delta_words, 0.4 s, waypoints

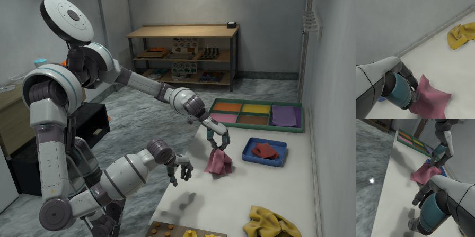R -61 913 1189, 0 100 0, 69 0 73, 37, tips 21 29 153, 30 87 155, 5 87 155. L 134 884 1386, 0 100 0, -97 0 25, 0, tips 22 -54 150, 29 -73 154, 6 -72 153. Base. Camera 1024, -3 45 89, 100 7 0

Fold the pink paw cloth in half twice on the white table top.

R right 0t500500500i500500500m500500500 L left 8 down 29 near 9 ccw 1t503480491i501519493m501506497 B500500500
